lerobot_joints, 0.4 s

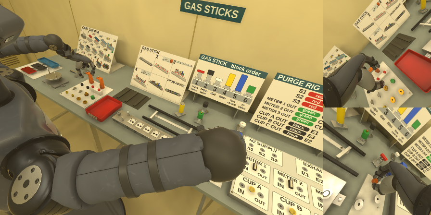R joints -62 141 18 80 146 -11 -18, 644 -364 890, 0 0 -100, 97 24 0, 11, tips 15 34 124, 23 61 125, 6 59 126, -10 40 61, -21 39 55. L joints 79 101 -69 133 78 -65 36, 401 390 1034, -1 0 -100, -100 0 1, 43, tips 15 -18 125, 23 -76 126, 6 -75 125, -10 -40 66, -21 -39 59. Torso joints 678. Base. Camera 117 -455 1520, 56 49 -66, 71 -70 8
{"right_j1.pos": -62.0, "right_j2.pos": 140.8, "right_j3.pos": 18.0, "right_j4.pos": 79.8, "right_j5.pos": 145.8, "right_j6.pos": -11.2, "right_j7.pos": -17.6, "right_grip.pos": 11, "right_thumb_x.pos": 15.5, "right_thumb_y.pos": 34.4, "right_thumb_z.pos": 124.2, "right_index_x.pos": 23.3, "right_index_y.pos": 60.7, "right_index_z.pos": 125.3, "right_middle_x.pos": 5.8, "right_middle_y.pos": 59.3, "right_middle_z.pos": 125.5, "right_ring_x.pos": -9.5, "right_ring_y.pos": 39.7, "right_ring_z.pos": 60.6, "right_little_x.pos": -20.5, "right_little_y.pos": 39.3, "right_little_z.pos": 54.8, "left_j1.pos": 78.8, "left_j2.pos": 101.3, "left_j3.pos": -68.7, "left_j4.pos": 132.6, "left_j5.pos": 78.1, "left_j6.pos": -65.4, "left_j7.pos": 35.8, "left_grip.pos": 45, "left_thumb_x.pos": 15.0, "left_thumb_y.pos": -17.7, "left_thumb_z.pos": 124.6, "left_index_x.pos": 23.3, "left_index_y.pos": -75.6, "left_index_z.pos": 125.8, "left_middle_x.pos": 6.1, "left_middle_y.pos": -75.3, "left_middle_z.pos": 125.2, "left_ring_x.pos": -9.8, "left_ring_y.pos": -40.3, "left_ring_z.pos": 66.0, "left_little_x.pos": -21.0, "left_little_y.pos": -39.4, "left_little_z.pos": 59.2, "t1.pos": 677.9, "forward.pos": 0.0, "left.pos": 0.0, "turn_left.pos": 0.0}

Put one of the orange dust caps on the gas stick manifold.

{"right_j1.pos": -53.4, "right_j2.pos": 144.7, "right_j3.pos": 15.1, "right_j4.pos": 90.5, "right_j5.pos": 130.7, "right_j6.pos": -9.6, "right_j7.pos": 0.9, "right_grip.pos": 0, "right_thumb_x.pos": 16.0, "right_thumb_y.pos": 42.6, "right_thumb_z.pos": 121.9, "right_index_x.pos": 23.1, "right_index_y.pos": 57.5, "right_index_z.pos": 124.2, "right_middle_x.pos": 6.0, "right_middle_y.pos": 54.7, "right_middle_z.pos": 123.7, "right_ring_x.pos": -9.5, "right_ring_y.pos": 40.2, "right_ring_z.pos": 57.4, "right_little_x.pos": -20.6, "right_little_y.pos": 39.3, "right_little_z.pos": 53.1, "left_j1.pos": 78.8, "left_j2.pos": 101.3, "left_j3.pos": -68.5, "left_j4.pos": 132.6, "left_j5.pos": 78.2, "left_j6.pos": -65.6, "left_j7.pos": 35.7, "left_grip.pos": 44, "left_thumb_x.pos": 14.3, "left_thumb_y.pos": -18.3, "left_thumb_z.pos": 124.7, "left_index_x.pos": 23.4, "left_index_y.pos": -75.5, "left_index_z.pos": 125.8, "left_middle_x.pos": 6.0, "left_middle_y.pos": -75.3, "left_middle_z.pos": 125.3, "left_ring_x.pos": -9.8, "left_ring_y.pos": -40.2, "left_ring_z.pos": 66.0, "left_little_x.pos": -20.7, "left_little_y.pos": -39.3, "left_little_z.pos": 59.3, "t1.pos": 676.7, "forward.pos": 0.0, "left.pos": 0.0, "turn_left.pos": 0.0}
